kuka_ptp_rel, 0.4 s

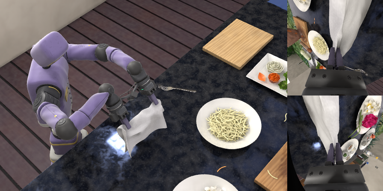R joints 131 57 -113 118 -101 95 9, 379 -249 196, 39 -38 -84, 61 -58 54, 3. L joints 99 -5 -77 50 79 -66 -78, 499 -123 188, 43 -42 -80, -58 55 -60, 3. Torso joints 396. Camera 503 -1168 1440, -3 66 -75, 100 -3 -6

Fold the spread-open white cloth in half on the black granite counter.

R: PTP_REL {A1 1.67, A2 -2.32, A3 2.63, A4 0.07, A5 16.37, A6 3.19, A7 11.44}
R: GRIP(2.1)
L: PTP_REL {A1 0.27, A2 1.68, A3 1.75, A4 1.26, A5 5.28, A6 -7.69, A7 -9.94}
L: GRIP(0.0)
